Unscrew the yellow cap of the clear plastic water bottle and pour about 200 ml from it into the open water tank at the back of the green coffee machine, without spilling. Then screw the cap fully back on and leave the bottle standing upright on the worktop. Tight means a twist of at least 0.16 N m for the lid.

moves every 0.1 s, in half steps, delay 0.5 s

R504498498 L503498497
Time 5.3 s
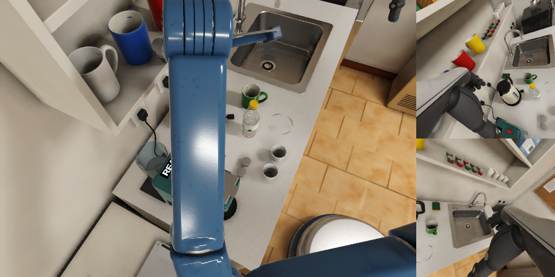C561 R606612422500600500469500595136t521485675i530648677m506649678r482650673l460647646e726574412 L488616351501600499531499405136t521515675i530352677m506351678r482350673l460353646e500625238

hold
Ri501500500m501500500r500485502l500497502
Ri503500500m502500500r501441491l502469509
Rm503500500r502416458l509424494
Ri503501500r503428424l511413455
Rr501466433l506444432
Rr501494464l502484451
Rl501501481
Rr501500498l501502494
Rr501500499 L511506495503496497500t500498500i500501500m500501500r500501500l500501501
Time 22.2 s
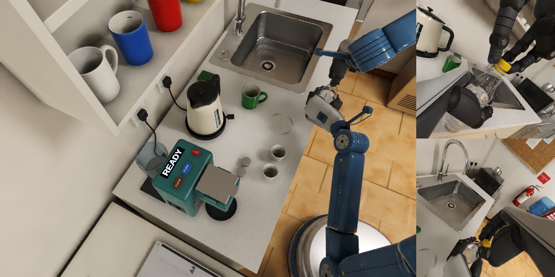C561 R600677408503600503528497596017t520543676i533577677m509588679r485561580l469560572e694588410 L607712419542534584589500455001t521452674i530429675m506430674r484431671l461410654e595736252

R504496494497420503500
R506496493496424502500e560484498
R505496496496430502500t503529490m498480490e542464491
R503494497497438503500e526470491 Lt502482496i499510497r500502499
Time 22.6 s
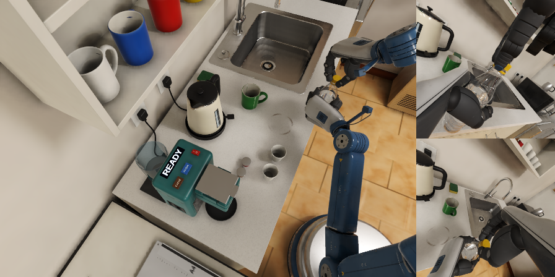C561 R600677407504600504451499587017t519543676i533577677m509588679r485561580l469560572e715588416 L607713419542534584589500455001t521452674i530429675m506430674r484431670l461411654e595736252

R503496497495454504500e517480493
R502496499497476503500 Li500508497
hold
hold
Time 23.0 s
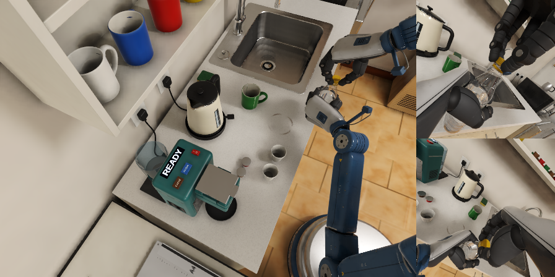C561 R600677406504600505410501544017t520543676i533576677m509588679r485561580l469560572e730588417 L607713419543534584589499455003t521453674i529427676m506430674r483432670l461411654e595736251

Li499510497
R501494497
R501484497
R501474497
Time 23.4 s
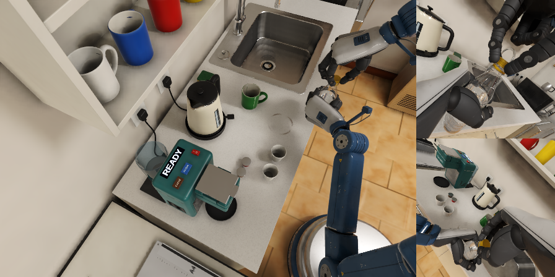C561 R601676406502600505401502512017t521543676i533576677m507586678r485561580l469560572e734582415 L607712418543534584589499455003t522453674i529426677m506430674r483432670l461411654e594736251

R502462495
R502462495e502484495
Re498490496
R501492497
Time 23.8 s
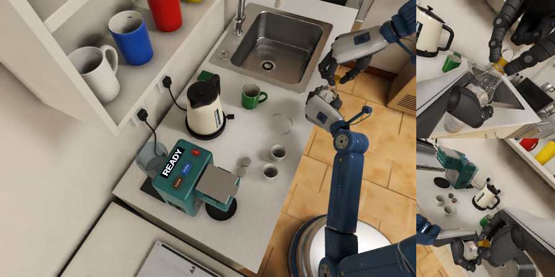C561 R601676406502600504401501512017t521543676i533576677m507586678r485561580l469560572e734582415 L607712419543534584589499455003t522453674i529425677m506430674r483432670l461411654e594736252

hold
hold
Rt500528490
L501496497
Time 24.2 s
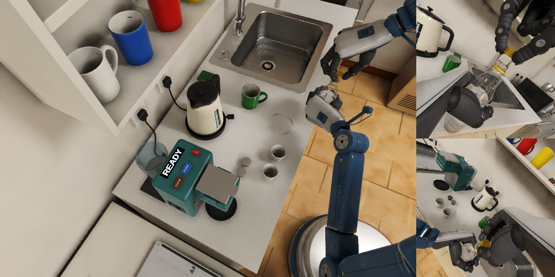C561 R600669406501600504401501512017t521543676i533577677m507587678r485561580l469560572e735578414 L607712418542534584589500455004t522453674i529426677m506430674r483432670l461411654e595736251

L489496494t501482495i500510496r500503498
L473496488
L453494481
L435492476496502502500i499510497r501502499e427480484
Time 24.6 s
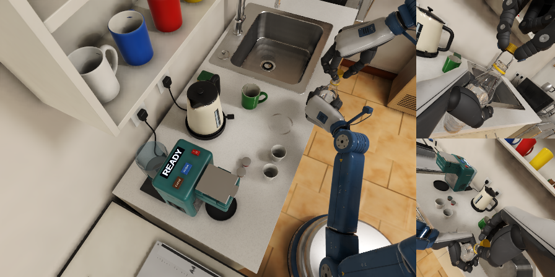C561 R600669406501600504401501512017t521543676i533577677m507587678r485561580l469560572e735579414 L607712419542534584589500455004t522453674i529426677m506430674r483432670l461411654e595736252

L415482474492502506500e393468485
L399472474487502510500e366456493
L399454478481504517500i499509497r500501500l500503499e344442513
L406438484475508522500e333428533
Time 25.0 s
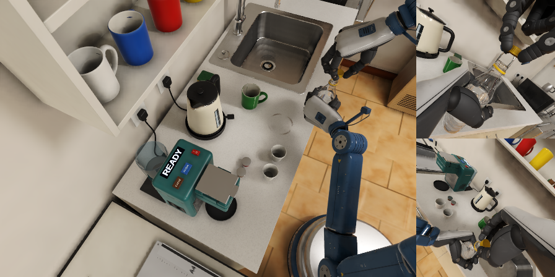C561 R600669406501600504401501512017t521543676i533576677m507587678r485561580l469560572e735579414 L604712418542534584589500455002t522452674i530427676m506430674r483433669l461411654e593736250

Rt499528491m500480490 L410424483472508525500e333410542
L411418476470508526500e340394539
L411414467472508525500e354384524
L411414460473508523500e367376510
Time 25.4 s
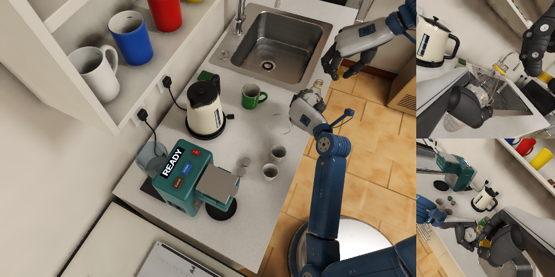C561 R600669406501600504401501512017t521543676i533576677m507587678r485561580l469560572e735578414 L587710413542539582589501454003t521453674i530426677m506430674r484433669l461411654e574729246

L408416453475508522500e384372494
Ri498492497 L406418449476508521500i499510496r500502499e401370478
L407422447480506520500e419372463
L406428445481506517500e436376454
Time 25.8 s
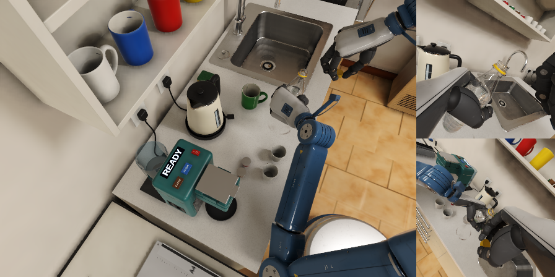C561 R600669406501600504401501512017t521543676i533576677m507587678r485561580l469560572e735578414 L567698408538558572586506449003t521452674i529426677m506430674r483432669l461411654e541712251

L405434443481504517500i500510496r501502499e454392448
L403438442483504516500e471416449
L400446441484504513500e487448455
L398452442486502513500e497472462
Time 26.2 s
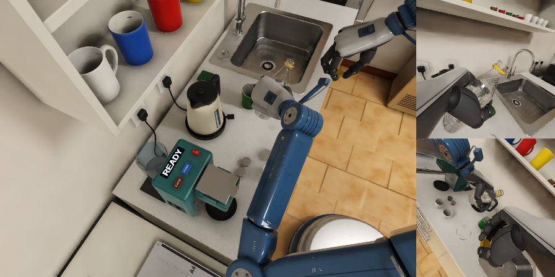C561 R600669405501600504401501512017t520543676i533576677m507587678r485561580l469560572e735578414 L547682399532574559582509443003t521452674i529426677m506430674r483432669l461411654e518686248

L396460441488502512500i499507498e504490470
L394468437488500512500e508502473
R504498498 L393476435489500509500e510510478
L392482433491500508500i499510497e511510480
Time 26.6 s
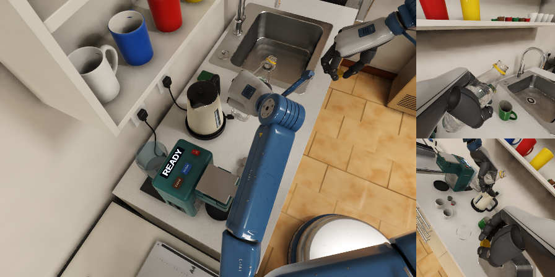C561 R600669405501600504401501512017t520543676i533576677m507587678r485561580l469560572e736578414 L526670387525584549579512439002t521452674i530429675m506430674r484433669l461411654e509665237

L392490432491498508500e511510480
L393496429492496506500e511510480
L395504428492496506500i500509497l500503500e511512484
L395510428e513512484
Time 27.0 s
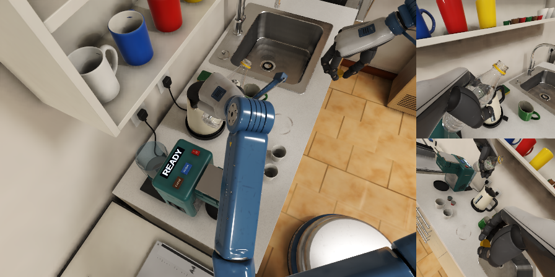C561 R600669406501600504401501512017t520543676i533576677m507587678r485561580l469560572e736579414 L504662374520589542576513437002t521452674i529427676m506430674r484433669l461411654e511665229

L396516427493496505500e511512486
L397522425493496505500i499510496e511510484
L400528426495496504500e510510487
L403530427495496504500e509506490
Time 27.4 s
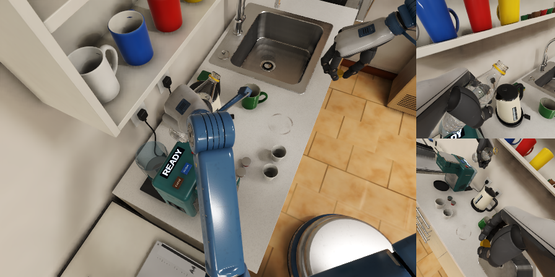C561 R600669405501600504401501512017t520543676i533576677m507587678r485561580l469560572e736579414 L481660360516591538576513436003t521452674i529426677m506430674r484433669l461411654e514669225

L407536431495494504500i500510496r500502499l500504499e507504491
Rt501529490m500479489 L413540435e504504494
L422542442497494503500e503504497
L430542450497494503500e502502499
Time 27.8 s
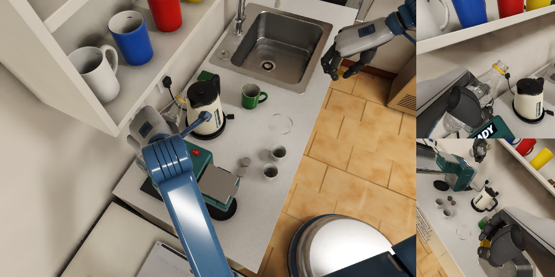C561 R600669406501600504401501512017t520543676i533576677m507587678r485561580l469560572e736579414 L459664345513593535577513437003t521452674i530426677m506430674r484433669l461411654e518673222

L440542458497494503500i499507498e501500502
L448542466e500500504
L458540473497494503500e498500505
L464538478e498502505
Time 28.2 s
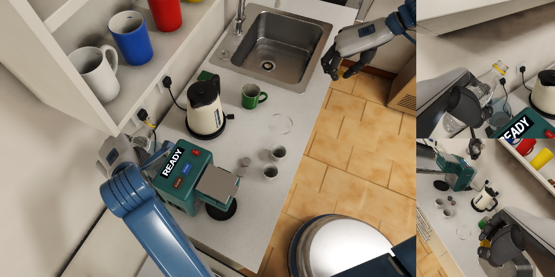C561 R600669405501600504401501512017t520543676i533576677m507587678r485561580l469560572e736579414 L439672331512593534578513438002t521452674i530429675m506430674r484433669l461411654e519675220

L473530483e496500506
L480524489i499510497r500502499e496498506
L491512493e498498505
L500502496498498501500e497498503
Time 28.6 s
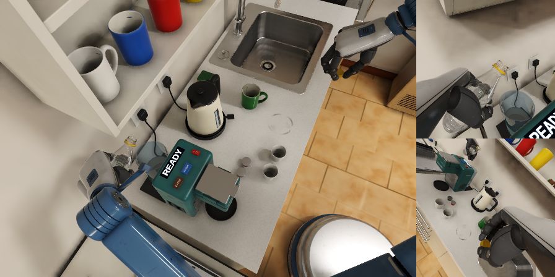C561 R600669406501600504401501512017t521543676i533576677m507586677r485561580l469560572e736579414 L425681322510593535579513440002t522452674i530427676m506430674r484433669l461411654e520676220

L504494498i500509496e497498503
L504494498e497496503
Le497494503
Li499509497l501504500
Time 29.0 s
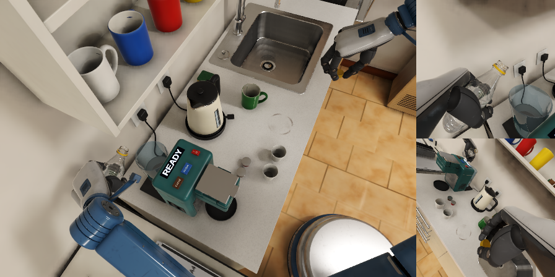C561 R600669406501600504401501512017t521543676i533576677m507586677r485561580l469560572e736579414 L418689319509593534580513442003t521452674i530427676m506430674r483433669l461411654e520676221

hold
hold
hold
hold
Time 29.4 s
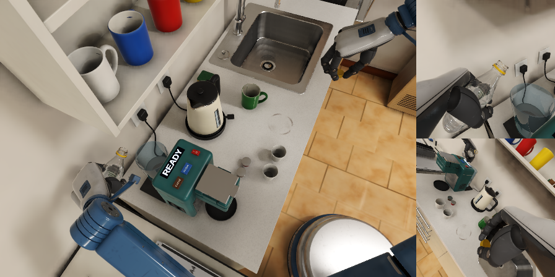C561 R600669406501600504401501512017t521543676i533576677m507586677r485561580l469560572e736579414 L417690318509594534581513442002t522452674i530428676m506430674r483433669l461411654e520677221

hold
L504492498
hold
hold
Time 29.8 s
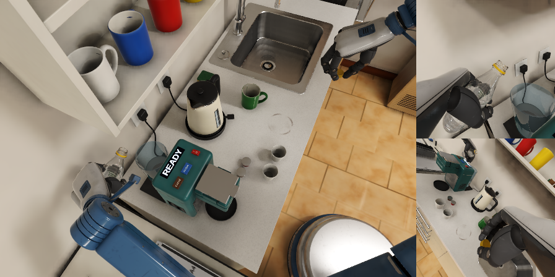C561 R600669406501600504401501512017t521543676i533576677m507586677r485561580l469560572e736579414 L417690318509594534581513442002t522452674i530427676m506430674r483433669l461411654e520677221

hold
L507506501492500508500
L508520503486500513500
L511528504478500520500
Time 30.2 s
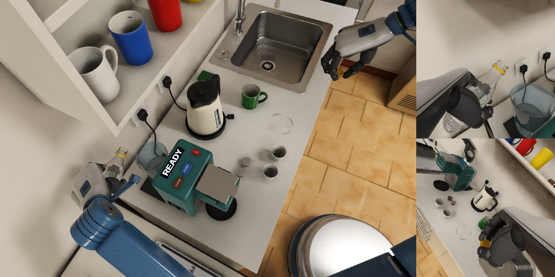C561 R600669406501600504401501512017t521543676i533576677m507586677r485561580l469560572e736579414 L417690318509594534581513442002t522452674i530427676m506430674r483433669l461412654e520677221

L509526505474500525500
L504512500474500525500
L499496494475500522500
L499482492476500521500t503473491i499515495m500503500r500496502l500501500
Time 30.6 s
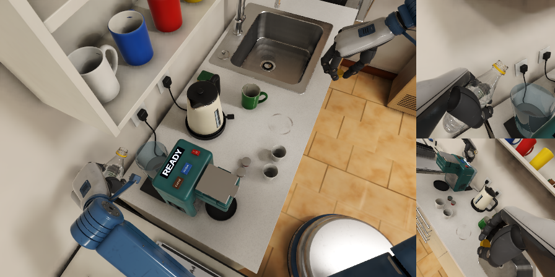C561 R600669406501600504401501512017t521543676i533576677m507586677r485561580l469560572e736579414 L417691319506595531580514442002t522452674i530427676m506430674r483433669l461412654e521677221

L499476492476500521500
L499472492476500521500e486468493
L499472494478500520500e485466496
L502480495484500513500
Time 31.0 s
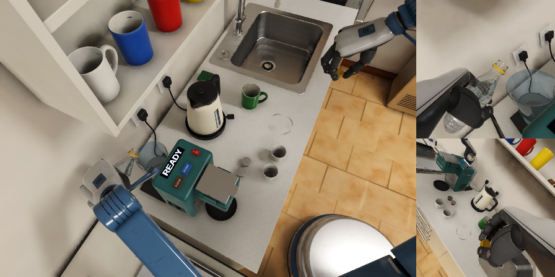C561 R600669406501600504401501512017t521543676i533576677m507586677r485561580l469560572e736579414 L417697318493598516578516440002t522452674i530427676m506430674r483433669l461412654e521676218

L503484497490500507500
L503490497493500505500t502474492i498517494m500501500l500502500
L501488497495500504500
L504490498495500504500
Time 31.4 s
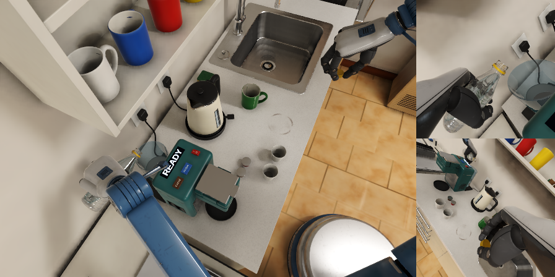C561 R600669406501600504401501512017t521543676i533576677m507586677r485561580l469560572e736579414 L415694316478597500576517437000t522451673i531426677m506433674r483430670l461410655e520672216

L504488498
L504490498497500503500
Rt499529490i499492497m500479489 L503488497495500504500
L503490497
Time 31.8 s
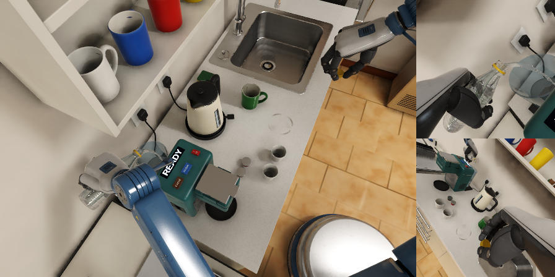C561 R600669406501600504401501512017t521543676i533576677m507586677r485561580l469560572e736579414 L414691315470595491575517436000t522451673i531426677m506433674r483430670l461410655e519669216

L504490498496500502500
L504490498496500502500
L504490498497500503500
L503490497497500503500
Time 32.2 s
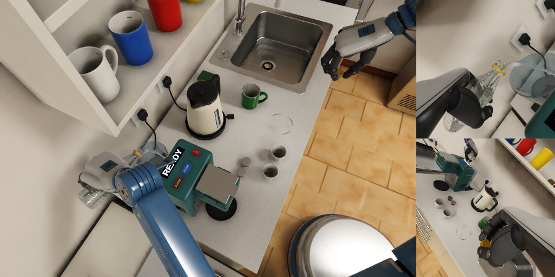C561 R600669406501600504401501512017t521543676i533576677m507586677r485561580l469560572e736579414 L414690315468594489574518435000t522451673i532425678m506434674r483429671l462409655e518668215

L504492498497500503500
L504490498496500502500
L504492498496500502500
L504490498497500503500
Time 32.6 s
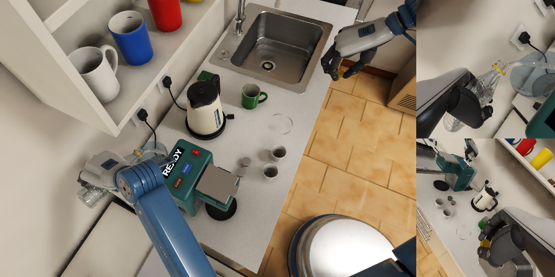C561 R600669406501600504401501512017t521543676i533576677m507586677r485561580l469560572e736579414 L414689315466593486574517435000t522451673i532425678m506434674r483429671l462409655e518667216

L504492498
L504492498498500501500
L504492498498500501500
L504492498498500501500
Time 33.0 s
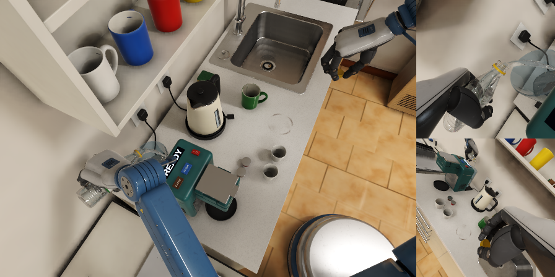C561 R600669406501600504401501512017t521543676i533576677m507586677r485561580l469560572e736579414 L413688314464592484573517434000t522451673i532425678m506434674r483429671l462409655e517666215

L504492498498500501500
L504492498498500501500
L504494498499500503500
L504494498
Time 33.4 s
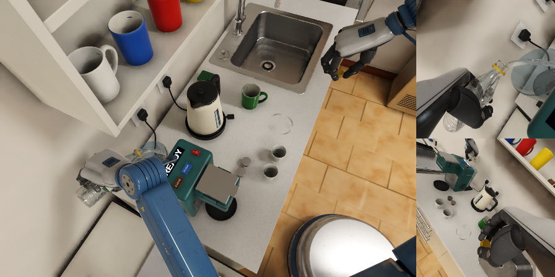C561 R600669406501600504401501512017t521543676i533576677m507586677r485561580l469560572e736579414 L413688314463591482573517434000t522451673i532425678m506434674r483429671l462409655e517666215

hold
hold
L504494498498500501500
hold
